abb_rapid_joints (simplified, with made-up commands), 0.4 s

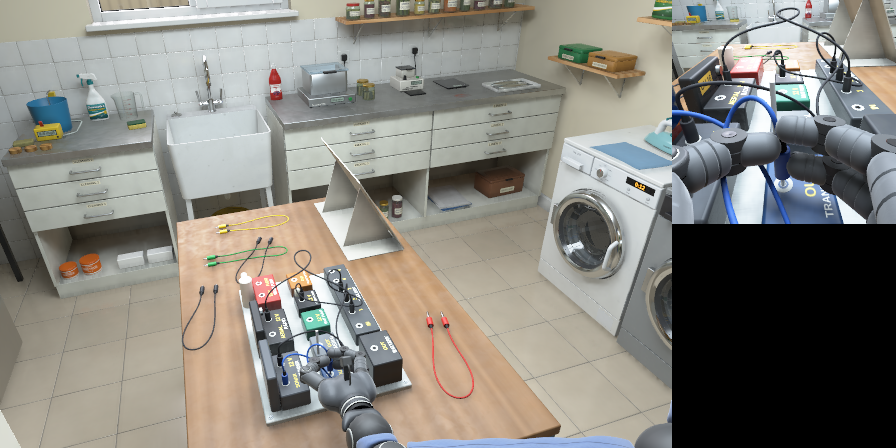R joints 26 -9 27 75 74 4 85, 712 -664 94, -10 -97 -24, -99 12 -9, 0, tips 0 -14 159, 15 3 160, -15 13 161. Torso joints 947. Base. Camera 970 71 871, -31 -81 -50, -92 38 -3
MoveAbsJ [26.4,-9.4,27.5,74.9,74.1,3.9,85.0], v10, fine, tool0;
g_MoveTo 0.0;
Set_thumb [0.0,-13.9,158.9];
Set_index [15.2,3.4,160.2];
Set_middle [-15.2,13.3,161.0];
Set_torso [947.1];
Set_base [0.0,0.0,0.0];

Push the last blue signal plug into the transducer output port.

MoveAbsJ [27.1,-10.7,30.8,74.0,71.4,6.4,85.1], v40, fine, tool0;
Set_thumb [0.0,-6.9,154.9];
Set_index [15.2,-3.5,156.5];
Set_middle [-15.2,4.4,157.1];
